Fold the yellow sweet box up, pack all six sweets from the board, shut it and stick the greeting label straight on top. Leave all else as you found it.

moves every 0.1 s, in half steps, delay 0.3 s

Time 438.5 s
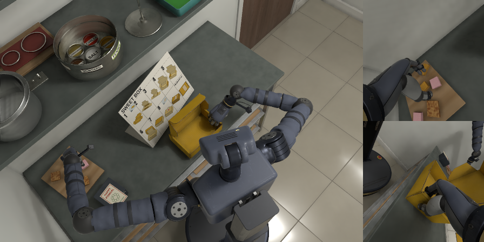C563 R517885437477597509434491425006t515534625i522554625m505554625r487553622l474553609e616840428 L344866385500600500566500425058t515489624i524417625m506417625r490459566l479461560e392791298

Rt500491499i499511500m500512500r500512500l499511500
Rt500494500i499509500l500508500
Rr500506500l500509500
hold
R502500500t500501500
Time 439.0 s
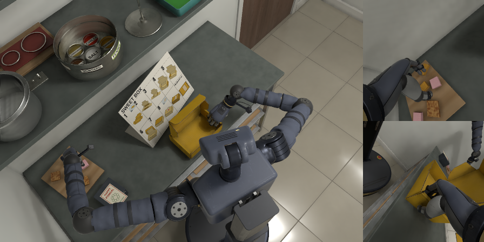C563 R517885437476597509434491425026t515525624i521566625m504566625r487566621l473564609e616840428 L344866385500600500566500425058t515489624i524417625m506417625r490459566l479461560e392791298

R503500503
hold
hold
hold
R502496500 L500498500
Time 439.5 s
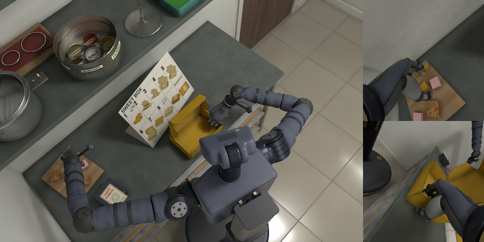C563 R518885438476597509434491425027t515526624i521568625m504568625r487568621l473570609e616840428 L344866385500600500566500425058t515489624i524417625m506417625r490459566l479461560e392791298

R502484500e500482500 L502486500e498492498
R500468500e500466500 L502468500e498474498
R498458500e498456502 L500456500e500460498
R500458500e500458502 L500454500e500456498
R500462500e500462500 L500462500e500460500
R502478500e500474498 L500476502e500472502
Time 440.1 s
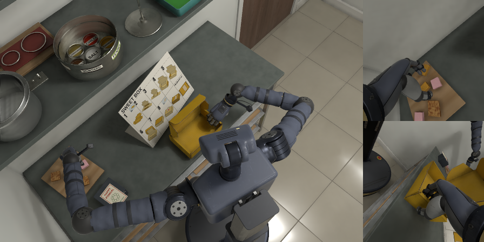C563 R518881438476597509434491425027t515526624i521568625m504568625r487568621l473570609e616833428 L344862385500600500567500425058t515489624i524417625m506417625r490459566l479461560e392787297

hold
R498500500 L500500500
hold
R500498500
hold
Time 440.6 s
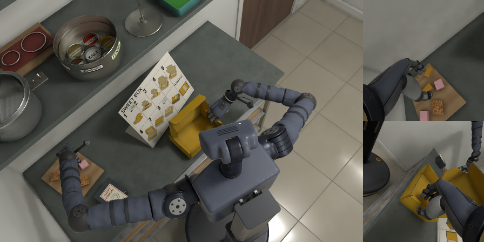C563 R518874438477597509434491425027t515526624i521568625m504568625r487568621l473570609e616828428 L344855385500600500566500425058t515489624i524417625m506417625r490459566l479461560e392781298

L500498498
L495498493500496500500
L490498481500492500500
L482498468498488500500
L477498454496482499500e505502478
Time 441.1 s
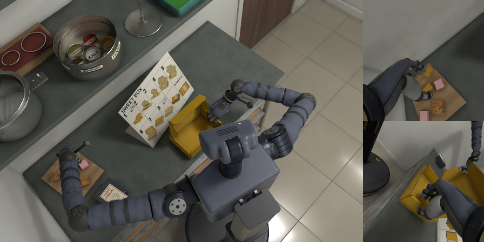C563 R518874438476597509434491425027t515526624i521568625m504568625r487568621l473570609e616828428 L344855384500600500567500426058t515489624i524417625m506417625r490459566l479461560e392781297

L473498445496476499500
L470500438496472499500e508504473
L470504428494466499500
L472506422495462497500e509516467
L474514421495460497500
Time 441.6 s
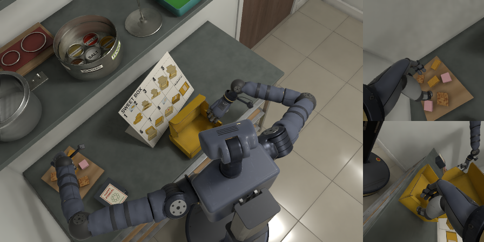C563 R518874438477597509434491425027t515526624i521568625m504568625r487568621l473570609e616828428 L336855370501600497581497442058t515489624i524417625m506417625r490459566l479461560e393783290

L478520422497458497500e509526469
L485526427497456495500
L491530437497456495500e508532481
L495536446497458497500e505528487
L501534459498458500500
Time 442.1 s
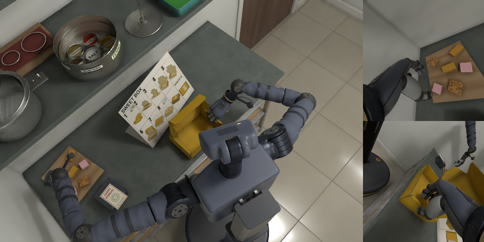C563 R518874438476597509434491425027t515526624i521568625m504568625r487568621l473570609e616827428 L331859351506600496596493474058t515489624i524417625m506417625r490459566l479461560e396790281

L506534473498460500500
L490478518515464507500e491436535
L509528498500466502500
L521552488490470498500
L519546498494474501500
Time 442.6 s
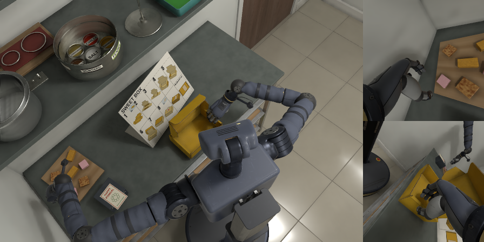C563 R517874438477597509434491425027t515526624i521568625m504568625r487568621l473570609e616828428 L329865344507600502599493511058t515489624i524417625m506417625r490459566l479461560e395787284

L505510524501478506500e489464561
L507508524501480506500e491488543
L507502526501484506500
L506500522501486506500e495504523
L502496519501490506500e495498522
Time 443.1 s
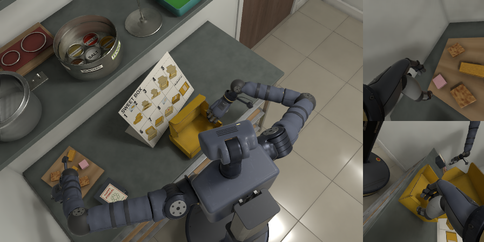C563 R518874438477597509434491425027t515526624i521568625m504568625r487568621l473570609e616828428 L333873346504600499594496534058t515489624i524417625m506417625r490459566l479461560e392780297

L504498511
L501498504500498502500
hold
L500500500
hold
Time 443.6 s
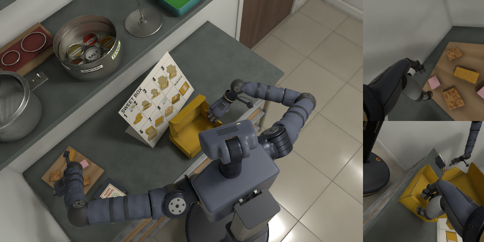C563 R518874438477597509434491425027t515526624i521568625m504568625r487568621l473570609e616828428 L334873350500600500591500541058t515489624i524417625m506417625r490459566l479461560e391780302

L500500500
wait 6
L502500502
hold
hold
hold
R508490502 L497508497t500498500i500501500m500501500
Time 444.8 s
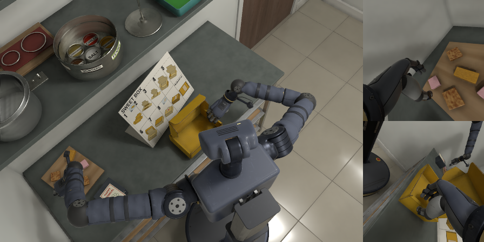C563 R518874438477597509434491425027t515526624i521568625m504568625r487568621l473570609e616828428 L334873350500600500591500541058t515489624i524417625m506417625r490459566l479461560e391780302

R517482508 L495518497t500494500i500504500m500503500r500500499l500500499
R529480516 L492528498t500497500i500502500m500502500r500501500l500500499e496548483
R538482524 L492536498t500501500m501500500r500500501l500500501e495542495
R543488530 L488540487500498500500i500499500m500499500r500500501l500500501e497488542
R544492532 L490534498e496474556
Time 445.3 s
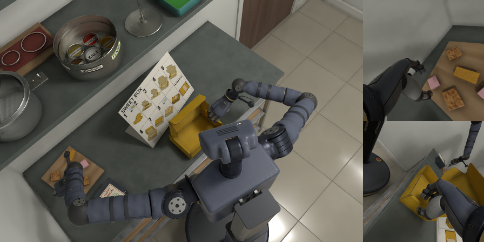C563 R521871440476597509434491425027t515526624i521568625m504568625r487568621l473570609e619825427 L333876351500600500591500541052t515486624i524419625m506419625r490460565l479461559e390784302

R545498536 L496528499e498490538
R545502536 L502528498
R542504535 L499526496e499504524
R540504535 L498524498e500498531
R535506530 L502520502e501492541
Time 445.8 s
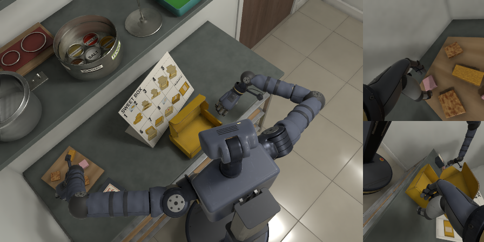C563 R533870448476597509434491425027t515526624i521568625m504568625r487568621l473570609e625820425 L331885349500600500591500542055t515488624i524419625m506418625r490460566l479461560e390783311

R528504524 L501514504e505486546
R516502512
hold
hold
hold
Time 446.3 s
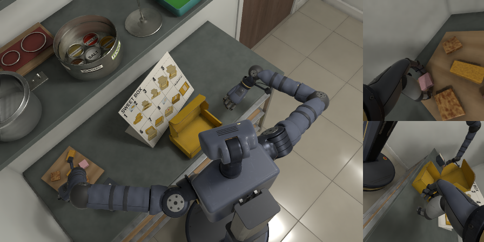C563 R541871455476597509434491425027t515526624i521568625m504568625r487568621l473570609e627818423 L331890349500600500591500542055t515488624i524419625m506418625r490460566l479461560e390781321

hold
R500500502 L500500500
R500500502 Lm501500500
R500500502
R498500502 L500500498
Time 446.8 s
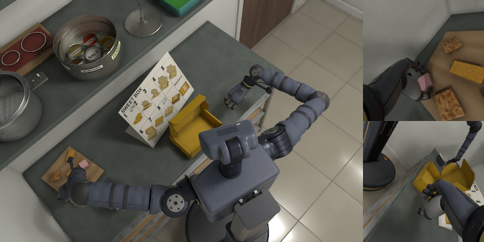C563 R541871455476597509434491425027t515526624i521568625m504568625r487568621l473570609e627818423 L331890349500600500591500542055t515488624i524419625m506418625r490460566l479461560e390781320

hold
hold
Lm499500500
Lt500495500i500505500m499505500
hold
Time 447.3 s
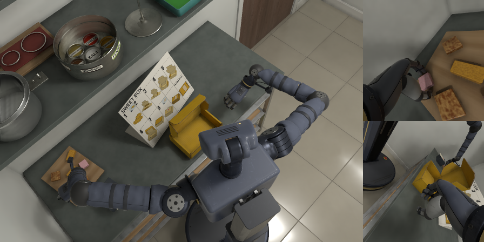C563 R541871455477597509434491425027t515526624i521568625m504568625r487568621l473570609e627818424 L331890349500600500591500542055t515488624i524419625m507418625r490460566l479461560e390781320

Lt500495500i500505500m500505500
Lt500496500i500505500m500505500
Lt500496500m500505500
Lt500496500i500504500m500505500
Lt500496500i500504500m500505500
Lt500501500i500504500m501500500
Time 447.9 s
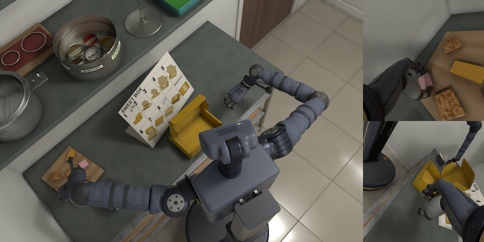C563 R541871455476597509434491425027t515526624i521568625m504568625r487568621l473570609e627818424 L331890349500600500591500542040t515481624i524426625m506426625r490460566l479461560e390781320

Lt500497500i499500500m500501500
L500496502t500492499i500501500m500502499r500500498l500500498
L500488502t500491499m500503499r500500497l501500497
L500478500t500492499i500504500m500505499r500500497
L500466500i500505499r500500497l501499497
L503456497500504500500r500500497
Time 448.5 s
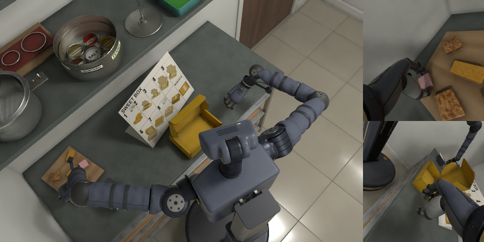C563 R541871455477597509434491425027t515526624i521568625m504568625r487568621l473570609e627818424 L331889349500600500591500542037t515480625i524428625m506428625r490460565l478461559e390781320

L508448491500510500500t501492499r500500497l500500498
L513440486500518500500r500500497l500500498e512456445
L520432484500526500500
L527440481500532500500
L533466478500534500500r500499499l500499499e522470435
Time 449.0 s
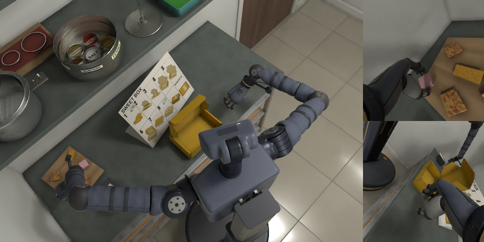C563 R541871455477597509434491425027t515526624i521568625m504568625r487568621l473570609e627818424 L332878348500600500593500537036t515480625i524429625m506429625r490460561l479460555e392773310

L535484481500534500500
L535490481500534500500
L537488479500532498500r499499499l500499499
L538488475500532498500
L536488475500532500500
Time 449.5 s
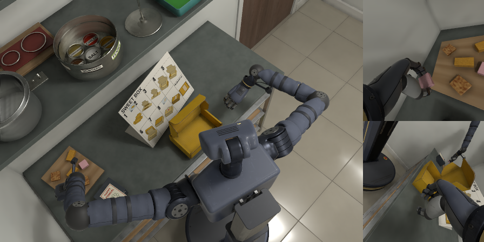C563 R541871455476597509434491425027t515526624i521568625m504568625r487568621l473570609e627818424 L340868343499600500600501508036t515480625i524429625m506429625r490459559l478459553e397764294

L536490477500534500500
L533492480498530500500
L526492485498522500500
L516496491500514500500
L505498495
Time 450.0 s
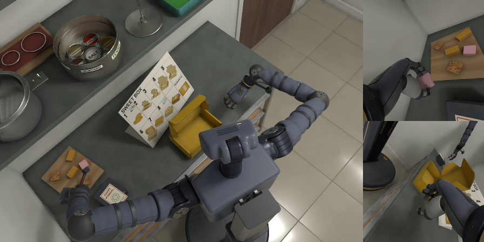C563 R541871455476597509434491425027t515526624i521568625m504568625r487568621l473570609e627818424 L350865337500600500597500477036t515480625i524429625m506429625r490458558l478458552e404756286

hold
L500500502
hold
hold
hold
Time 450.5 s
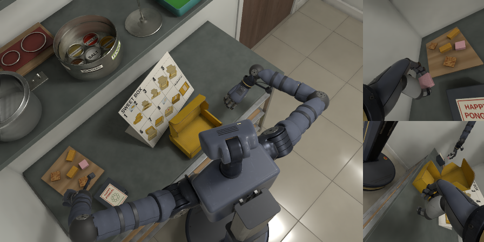C563 R541871455476597509434491425027t515526624i521568625m504568625r487568621l473570609e627818424 L352864335500600500595500469036t515480625i524429625m506429625r490458558l478458552e405755284

Le503510484
Le505522468
Le504528462
Le504530464
Le504532464
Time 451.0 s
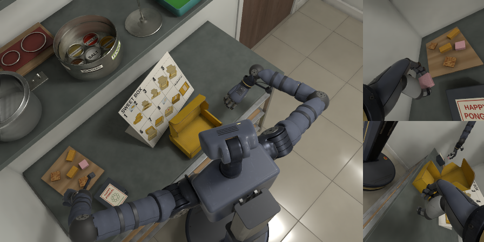C563 R541871455477597509434491425027t515526624i521568625m504568625r487568621l473570609e627819424 L353864335500600500595500469036t515480625i524429625m506429625r490458558l478458552e406758281

L500500500e503532466
Le505532468
Le504532472
Le504532472
L500498500e505532475
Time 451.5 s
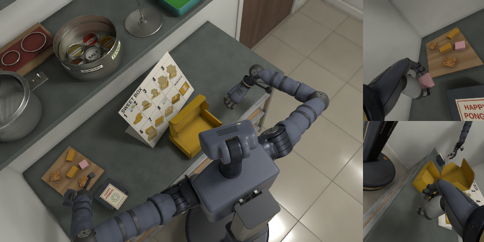C563 R541870455476597509434491425027t515526624i521568625m504568625r487568621l473570609e627818424 L353864335500600500595500469036t515480625i524429625m506429625r490458558l478458552e407766272

Le505532478
L500500498e507530479
Le506528481
Le504530482
L508498510500504500500
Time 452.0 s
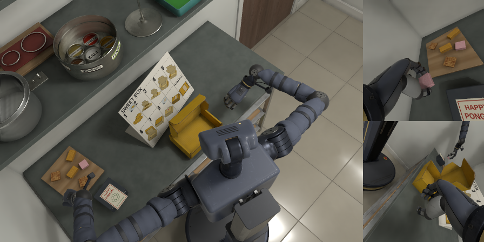C563 R541871455477597509434491425027t515526624i521568625m504568625r487568621l473570609e627818424 L353864335500600500595500469036t515480625i524429625m506429625r490458558l478458552e408774265

L519498525500508500500
L536500544500512500500
L548498561500516500500
L555496567500520500500
L557494569500520500500t502491499r500499499
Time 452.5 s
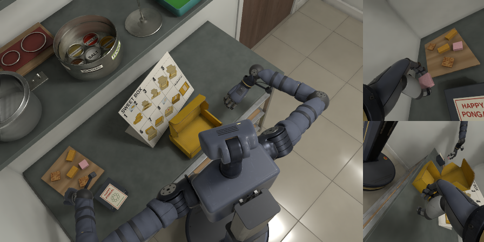C563 R541871455477597509434491425027t515526624i521568625m504568625r487568621l473570609e627818424 L355864338500600500594500465036t515480625i524429625m506429625r490458558l478458552e407779264

L557496569500520498500
L556496571500520498500
L554496571500522500500
L555496569500520500500
L558496565500520500500
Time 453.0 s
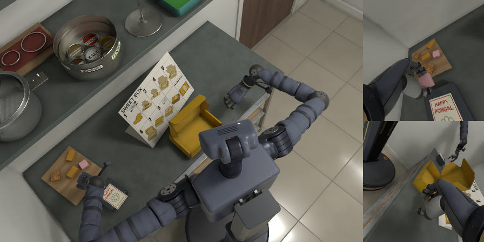C563 R541871455477597509434491425027t515526624i521568625m504568625r487568621l473570609e627818424 L372863359500600500585500447036t517480625i524429625m506429625r490458557l478458552e402786270

L558496562500518500500
L567500551500514500500t500492498
L577506541502510500500
L583508532502506500500
L584508528500506500500
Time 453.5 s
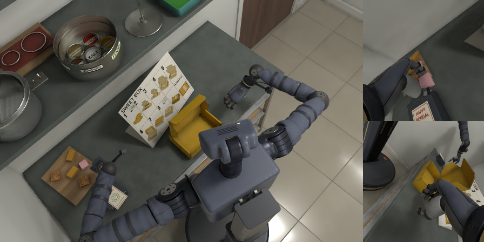C563 R541871455477597509434491425027t515526624i521568625m504568625r487568621l473570609e627818424 L386862374500600500576500435036t517480625i524429625m506429625r490458557l478458552e396797280

L584508528498506498500
L582510530498506498500
L582508530500506500500e491550563
L582508528500506500500
L582506528500506500500
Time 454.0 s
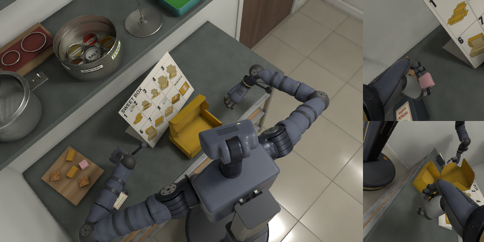C563 R541871455477597509434491425027t515526624i521568625m504568625r487568621l473570609e627818424 L408864382500600500571500430036t516480624i524429625m506429625r490458557l478458552e393809292

L584508526500506500500
L586508529500508500500
L586508529t499492499e517552592
L586506516
L585504502
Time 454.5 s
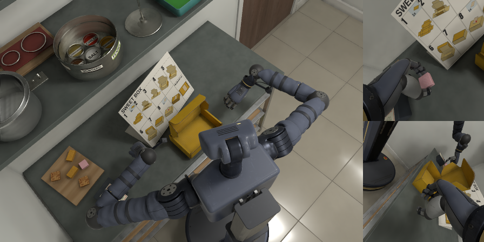C563 R541871455477597509434491425027t515526624i521568625m504568625r487568621l473570609e627818424 L430866390500600500567500426036t516480624i524429625m506429625r490458557l478458552e394824312

L586506492500498500500
L586506490498496500500e541538586
L584506491e522476615
L577504494500498500500e512418634
L568504496500496500500e524404636
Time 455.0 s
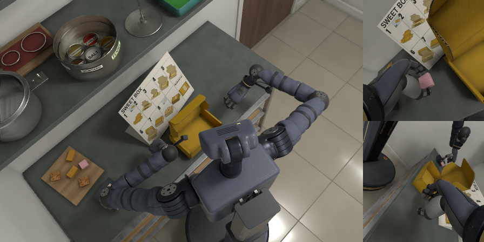C563 R541871455477597509434491425027t515526624i521568625m504568625r487568621l473570609e627818424 L454868391500600500567500426036t515480624i524429625m506429625r490458557l478458552e403837335

L569504500498496500500e548416629
L574504508498496500500e569432619
L572504528e576436602
L567504549e574434585
L558502564500502500500e568442566
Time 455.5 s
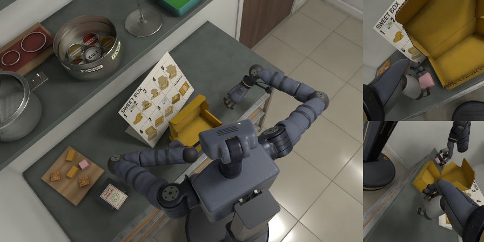C563 R541871455477597509434491425027t515526624i521568625m504568625r487568621l473570609e627818424 L474869390500600501569501428036t515480624i524429625m506429625r490458557l478458552e414817370

L550502570502502502500
L546502573503504503500
L542502572503504503500e546494526
L532502560503504503500
L523502544504504501500
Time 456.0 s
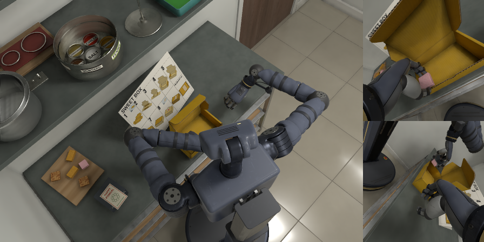C563 R541871455476597509434491425027t515526624i521568625m504568625r487568621l473570609e627819424 L491870407498600501569503427036t515480624i524429625m506429625r490458557l478458552e431806386

L511500523
L502498509
hold
hold
L500500498
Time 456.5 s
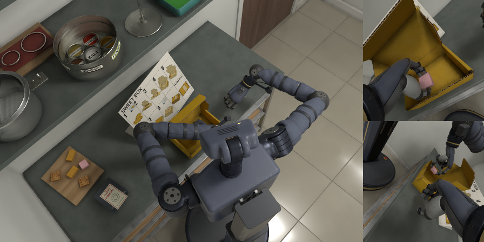C563 R541871455476597509434491425027t515526624i521568625m504568625r487568621l473570609e627818424 L497871417497600503567505426036t515480624i524429625m506429625r490458557l478458552e438806389

Lt501492499
hold
L499500496
hold
hold
